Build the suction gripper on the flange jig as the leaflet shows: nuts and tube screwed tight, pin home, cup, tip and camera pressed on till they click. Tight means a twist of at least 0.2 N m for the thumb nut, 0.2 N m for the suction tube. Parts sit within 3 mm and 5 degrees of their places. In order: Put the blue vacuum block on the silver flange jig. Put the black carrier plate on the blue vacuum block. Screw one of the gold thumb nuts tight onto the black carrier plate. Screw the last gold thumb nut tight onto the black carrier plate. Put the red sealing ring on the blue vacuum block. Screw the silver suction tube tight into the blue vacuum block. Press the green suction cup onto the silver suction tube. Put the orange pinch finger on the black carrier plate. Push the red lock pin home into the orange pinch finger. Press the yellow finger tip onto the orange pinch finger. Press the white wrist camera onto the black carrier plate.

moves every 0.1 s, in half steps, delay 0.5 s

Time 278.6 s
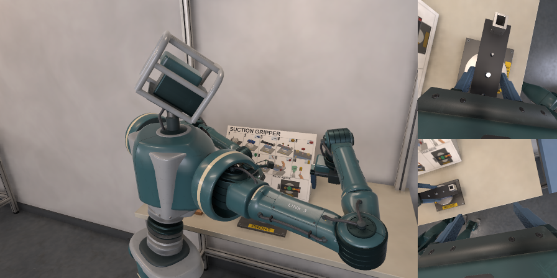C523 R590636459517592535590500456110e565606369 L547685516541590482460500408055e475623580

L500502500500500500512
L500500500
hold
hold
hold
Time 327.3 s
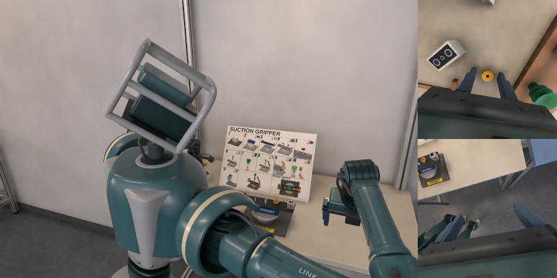C523 R584636414518592535590500455110e559606324 L473703589501600500466500406046e421617545

hold
hold
hold
hold
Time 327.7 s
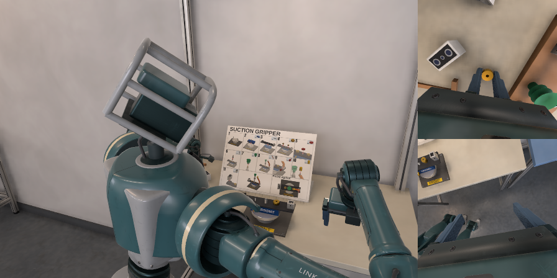C523 R584636414518592535590500455110e559606324 L473703589501600500466500406023e421617545

L500484500
L500464500
L500446500
L502436499500496500500
L517430484500484500500
L532430465500466500500
L552442443500446500500
L564456430500432500500
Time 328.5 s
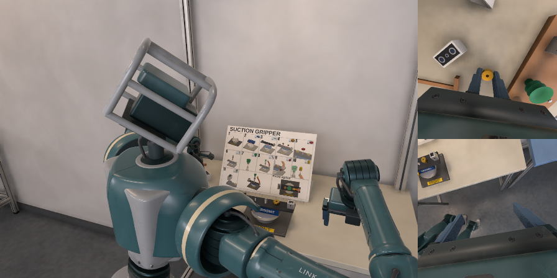C523 R584636414518592535590500455110e559606324 L473698589501600500466500406023e419615545

L569464423498424501500
L569468425498422500500e533486508
L567472426500420500500e538490506
L564474428500420500500e542494507
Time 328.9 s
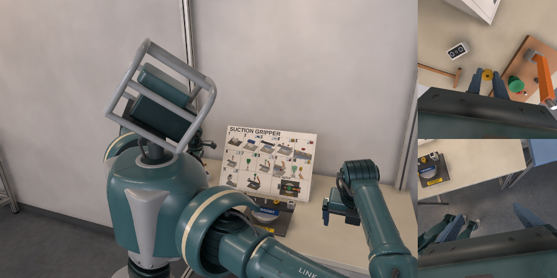C523 R584636414518592535590500455110e559606324 L477684584501600500483501401023e416611545

L562480429498422500500e546494506
L564482430498422500500
L564484430500420500500
L561488431500420500500
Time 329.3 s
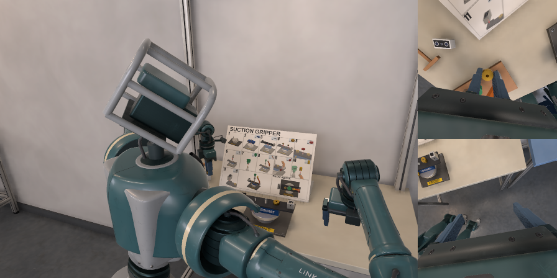C523 R584636414518592535590500455110e559606324 L492676568501600500537500407023e420609546

L561490433498422500500
L559492433498422500500
L558496434500422502500
L558498434500422500500e569498489
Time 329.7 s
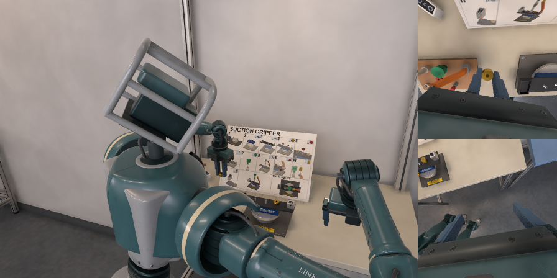C523 R584636414518592535590500455110e559606324 L504672555501600500577499436023e429608547

L558500436500420500500e566498486
L555502438500422500500e564496483
L550504443498428500500e558500482
L543508453500438500500e550504482
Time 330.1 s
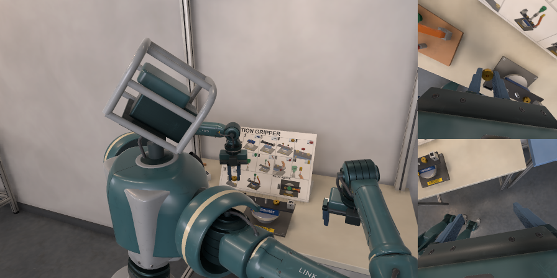C523 R584636414518592535590500455110e559606324 L518670539501600500600499496023e442608547

L529520468500458500500e535512486
L515530483500480498500
L503524495500492498500
hold
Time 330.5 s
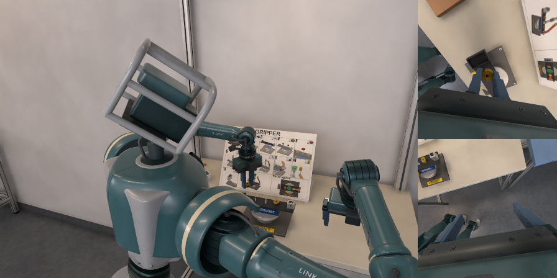C523 R584636414518592535590500455110e559606324 L531670526500600500587500550023e456607544

hold
hold
hold
hold
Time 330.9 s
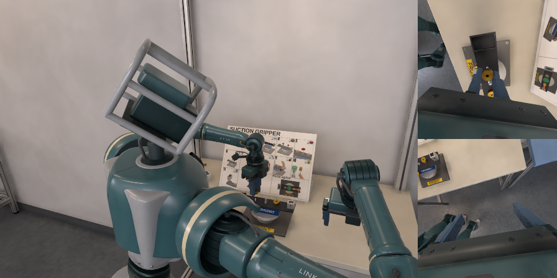C523 R584636414518592535590500455110e559606324 L536675520501600500571499571023e464609541

hold
L502510500
L504520501498500501500
L504524501
L502520500500500500500
L500516500
L500514500
L500510500
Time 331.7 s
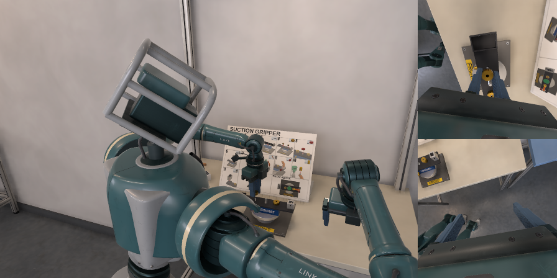C523 R584636414518592535590500455110e559606324 L536675520501600500570499571023e464610541

hold
hold
L500502502500544500500
L500502502500588500500
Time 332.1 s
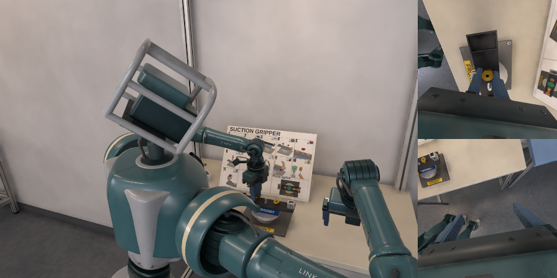C523 R584636414518592535590500455110e559606324 L536680520501600500570500571023e465612540

L500502502500608500500
L500502502500608500500
L501502502500608500500
L501502502500610500500
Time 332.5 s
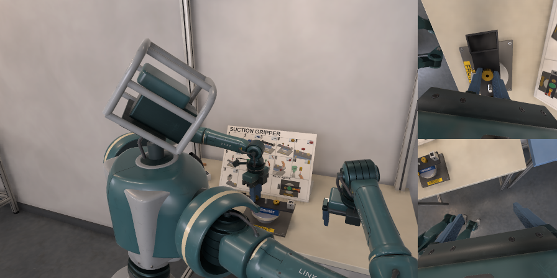C523 R584636414518592535590500455110e559606324 L536681520501600500570500571023e465613540

L501502502499610498500e498494501
L501502502499608498500
L501502502500608500500
L501502502500608498500
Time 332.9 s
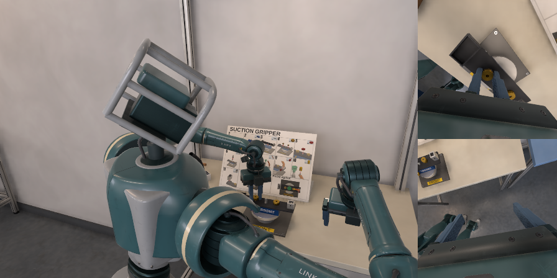C523 R584636414518592535590500455110e559606324 L536681520500600500600500509023e465613540

L502502500499610498500
L502502500500610500500
L502502500500608500500
L502502500498608500500
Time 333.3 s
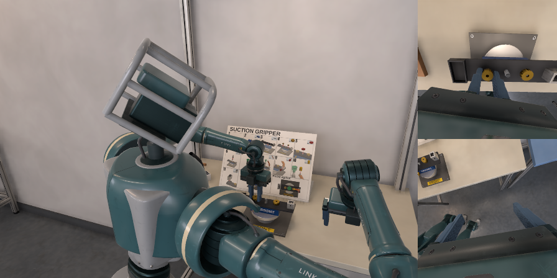C523 R584636414518592535590500455110e559606324 L536681520500600499576499435023e465612540

L502502500499610498500e498494501
L502502500499610498500
L502502500498608500500
L502502500500608500500
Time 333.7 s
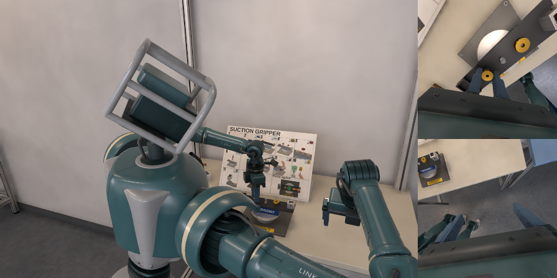C523 R584636414518592535590500455110e559606324 L536681520500600500506500400023e466612540

L502502500500610500500
L502502499500610500500
L500502498500608500500
L500502500498608500500
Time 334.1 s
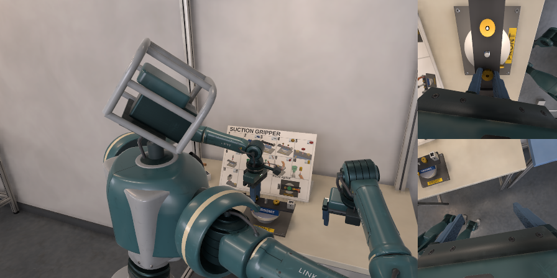C523 R584636414518592535590500455110e559606324 L536681520501600500440500420023e465611540

L500502500498610500500e498494501
L500502500500610500500
L500502500500610498500
L500502500499608498500
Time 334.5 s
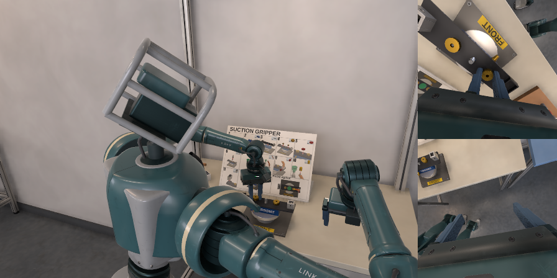C523 R584636414518592535590500455110e559606324 L536681520500600500400500497023e466611540

L500502500500608500500
L500502500500602500500
L500502500500566500500
hold
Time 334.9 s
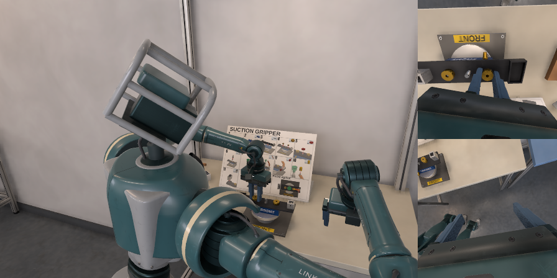C523 R584636414518592535590500455110e559607324 L536681520500600500428500569023e466611540

hold
hold
L500502500500500500515
L500502500500500500508
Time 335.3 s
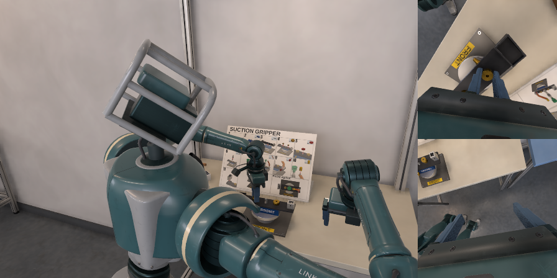C523 R584636414518592535590500455110e559607324 L536681520501600500497500600023e466611540

hold
hold
L500500500500476500500
L500500500500432500500e500494500
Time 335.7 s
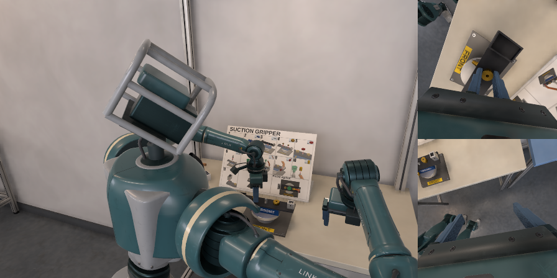C523 R584636414518592535590500455110e559607324 L536681520501600500508500600023e466611540

L500500502500400500500
L500498500500388500500
L500500500500388500500
L500500500500388500500
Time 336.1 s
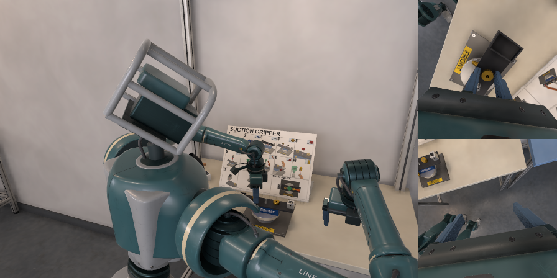C523 R584636414518592535590500455110e559607324 L536682520501600500507500600031e466611540

L500500500500388500500
L500500500500388500500
L500500500500388500500e500496500
L500500500500388500500
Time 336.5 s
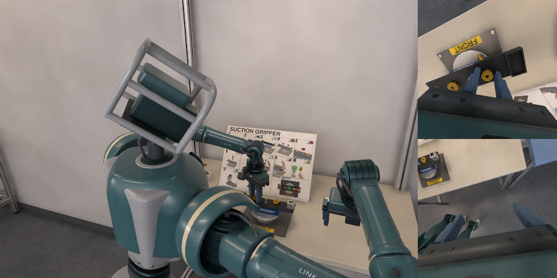C523 R584636414518592535590500455110e559606324 L536682520501600500439501580031e466611540

L502498500500388500500
L500500500500388502500
L500500500500388500500
L500500498500388500500
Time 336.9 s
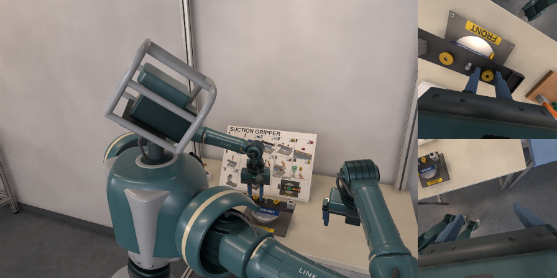C523 R584636414518592535590500455110e559606324 L536682520501600500401501510031e466612540

L500500498500388500500e498496501
L500500500500388500500
L500500500500388500500
L500498500500388500500
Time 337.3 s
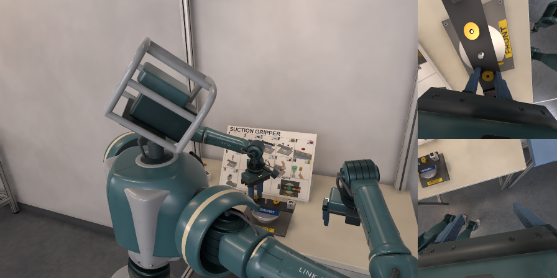C523 R584636414518592535590500455110e559606324 L536682520500600500425500434031e466612540

L500500500500388500500
L500500500500388502500
L500500500500388502500
L500500500500388500500e500496500
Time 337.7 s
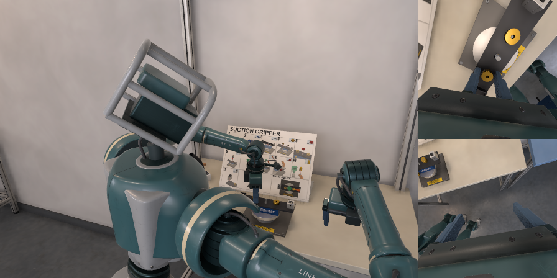C523 R584636414518592535590500455110e559607324 L536682520501600500497500400031e466612540

L500500500500388500500
L500500500500388500500
L500502500500388502500
L500500500500386502500
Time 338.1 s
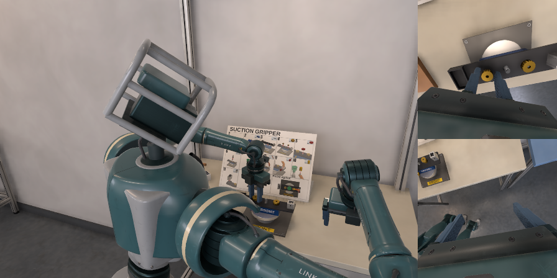C523 R584636414518592535590500455110e559607324 L536681520501600499564499423031e465613540

L500500500500386502500
L500500500502388500500e500500500
L500500500502414500500
L500498500500456500500
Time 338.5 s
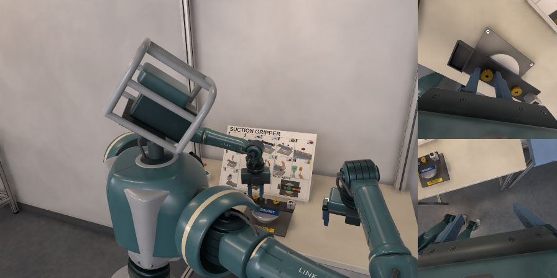C523 R584636414518592535590500456110e559606324 L536682520501600499600499505031e465613540

L500500500
hold
L500500500500502500469
hold
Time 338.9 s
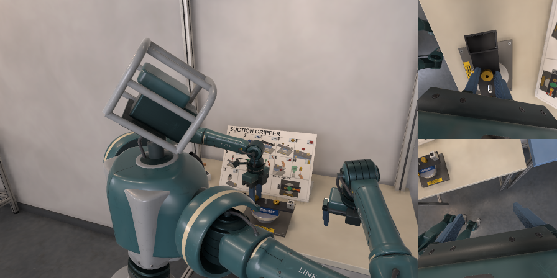C523 R584636414518592535590500455110e559606324 L536682520501600500565500576031e465614540

hold
hold
hold
hold
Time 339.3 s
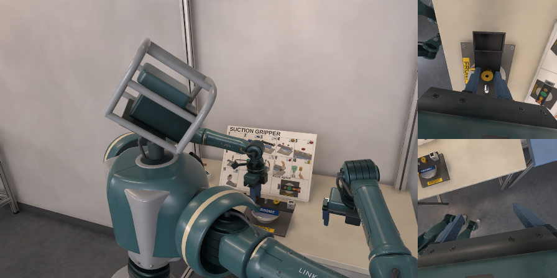C523 R584636414518592535590500455110e559606324 L536682520501600500557500582031e465614540

L502500500500524500500
L502500500500568500500
L502500500500600500500
L502500500500612500500
L502500500500612500500e504492499
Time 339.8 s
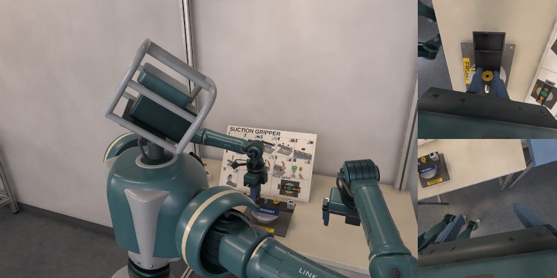C523 R584636414518592535590500455110e559606324 L536681520501600500557500582023e465614540

L502500500500612498500
L502500500499614498500
L502500500498614500500
L502500500500612498500
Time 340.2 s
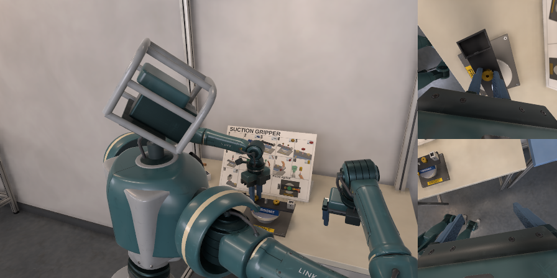C523 R584636414518592535590500455110e559606324 L536681520500600500590500543023e465614540

L502500500500612498500
L502500500499612498500
L502500500499612498500e504492499
L502500500500614498500
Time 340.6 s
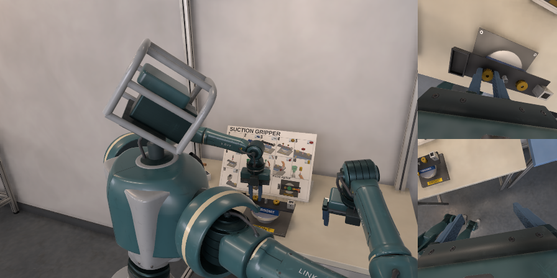C523 R584636414518592535590500455110e559607324 L536682520500600499593500463023e465613540

L502500500500614500500
L502500500498612500500
L502500500499612498500
L502500500499612498500
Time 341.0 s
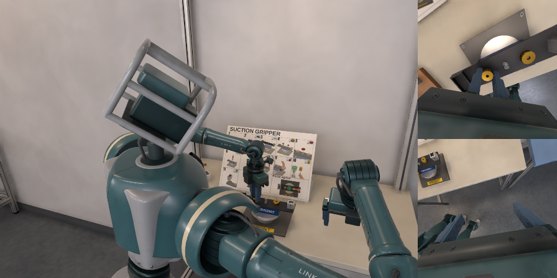C523 R584636414518592535590500455110e559606324 L536682520500600500545500411023e465613540

L502500500498612500500
L502500500500612500500
L502500500500612500500
L502500500500612500500
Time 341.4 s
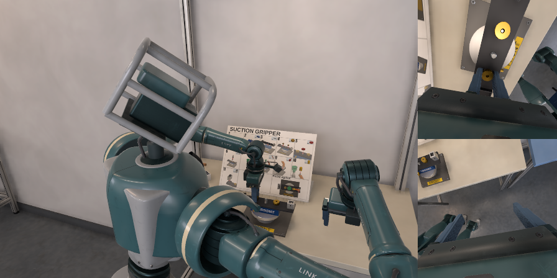C523 R584636414518592535590500456110e559606324 L536682520500600500465500406023e466611540

L502500500500612498500e504492499
L502500500499612498500
L502500500498614500500
L502500500500612500500
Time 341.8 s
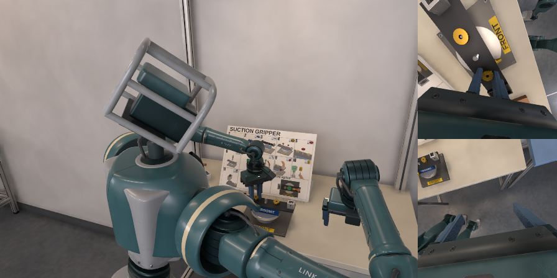C523 R584636414518592535590500455110e559606324 L536682520500600500408500462023e466612540

L500500500500612498500
L500500500499612498500
L500500500500612500500
L500500500500588500500
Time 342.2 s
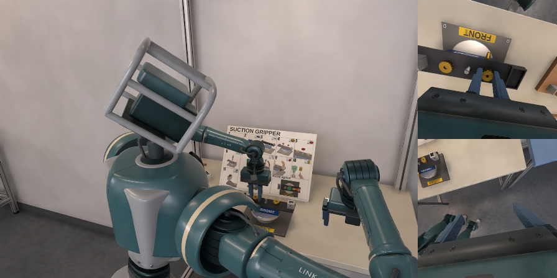C523 R584636414518592535590500455110e559606324 L536682520500600499414501551023e466611540

L500500500500544500500
L500500500500512500500
hold
hold
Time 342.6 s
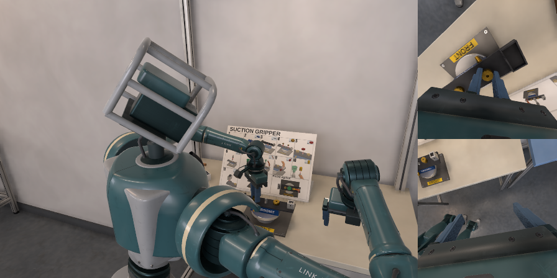C523 R584636414518592535590500455110e559606324 L536682520501600500478500598023e466611540

L500500500500500500515
L500500500500500500508
hold
hold
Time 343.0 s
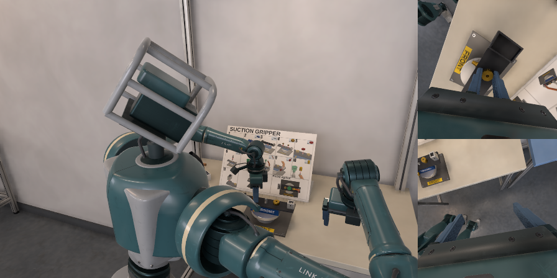C523 R584636414518592535590500455110e559606324 L536682520500600500508500600023e466611540

L500500500500476500500
L500500500500432500500
L500500500500400500500e498496501
L500500500500390500500
L500500500500388500500
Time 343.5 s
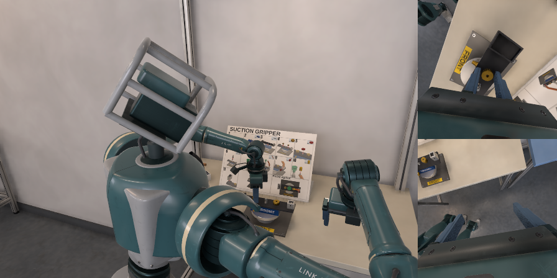C523 R584636414518592535590500455110e559606324 L536682520500600500508500600031e466611540

L500500500500388500500
L500500500500388500500
L500500500500388502500
L500500500500386502500e502498499
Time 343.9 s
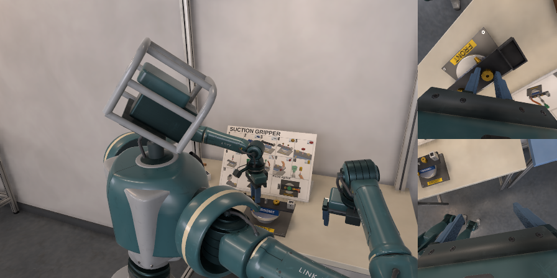C523 R584636414518592535590500455110e559606324 L536682520501600500467501594031e466611540

L500500500500388500500
L500500500500388500500
L500502500500388500500
L502500500500388500500
